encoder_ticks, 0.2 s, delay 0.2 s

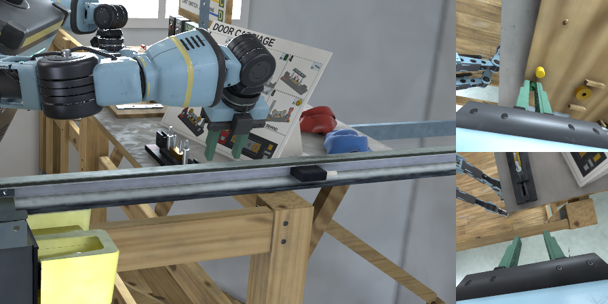R joints 124 32 -90 64 -64 95 -84, 594 -198 108, -18 33 -93, 88 48 0, 45. L joints 113 118 -83 142 98 -87 -38, 236 445 32, 5 -9 -99, 88 48 0, 12. Torso joints 411. Base. Camera 674 -1553 555, -5 95 -31, 99 8 8
3464,2411,1025,2772,1325,3132,1089,45,3339,3391,1101,3658,3161,1059,1618,12,411,0,0,2048

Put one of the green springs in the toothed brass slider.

3464,2411,1025,2771,1325,3132,1088,45,3376,3371,1163,3647,3222,987,1638,9,411,0,0,2048
